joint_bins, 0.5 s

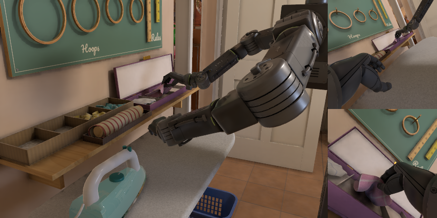R joints 77 39 -117 78 -37 -49 138, 703 -217 1043, 76 5 -65, 65 5 76, 0, tips 14 37 102, 16 49 106, 3 48 105, -11 42 102, -24 43 92. L joints -20 76 -15 110 165 -19 -94, 414 277 1000, 24 -49 -84, -75 46 -48, 40, tips 12 -13 105, 18 -65 106, 3 -66 106, -11 -66 102, -23 -68 92. Torso joints 867. Base. Camera -9 1013 1366, 48 -82 -30, -86 -50 0

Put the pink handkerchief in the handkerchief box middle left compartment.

138 131 117 140 157 138 113 0 128 128 128 128 128 128 128 128 128 128 128 128 128 128 128 127 129 129 129 129 128 128 126 128 128 128 128 128 128 128 128 128 128 128 128 128 128 128 127 128 128 128
